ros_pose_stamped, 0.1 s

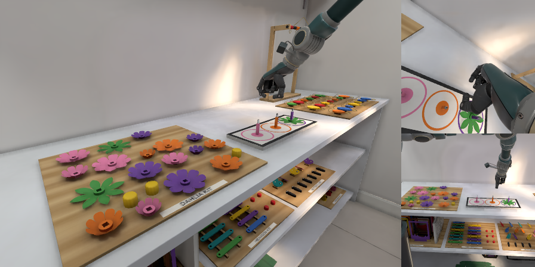R 335 -627 107, 1 8 -100, 93 -36 -2, 18, tips 17 24 106, 17 70 107, 6 44 74, -10 40 66, -21 39 60. Base. Camera 100 158 261, 54 -77 -35, -82 -57 -2
pose: {position: {x: 0.3354, y: -0.6271, z: 0.1069}, orientation: {x: -0.823, y: -0.567, z: -0.025, w: 0.030}}
gripper: {position: 0.0182}
thumb: {thumb_x: 0.0171, thumb_y: 0.0238, thumb_z: 0.1061}
index: {index_x: 0.0169, index_y: 0.0702, index_z: 0.1075}
middle: {middle_x: 0.0063, middle_y: 0.0438, middle_z: 0.0737}
ring: {ring_x: -0.0099, ring_y: 0.0403, ring_z: 0.0660}
little: {little_x: -0.0213, little_y: 0.0392, little_z: 0.0597}
base: {forward: 0.0000, left: 0.0000, turn_left: 0.000}

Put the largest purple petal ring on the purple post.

pose: {position: {x: 0.3547, y: -0.6008, z: 0.1088}, orientation: {x: -0.827, y: -0.560, z: -0.025, w: 0.030}}
gripper: {position: 0.0184}
thumb: {thumb_x: 0.0171, thumb_y: 0.0239, thumb_z: 0.1060}
index: {index_x: 0.0168, index_y: 0.0703, index_z: 0.1074}
middle: {middle_x: 0.0063, middle_y: 0.0440, middle_z: 0.0733}
ring: {ring_x: -0.0099, ring_y: 0.0404, ring_z: 0.0657}
little: {little_x: -0.0212, little_y: 0.0392, little_z: 0.0597}
base: {forward: -0.0001, left: 0.0000, turn_left: 0.000}
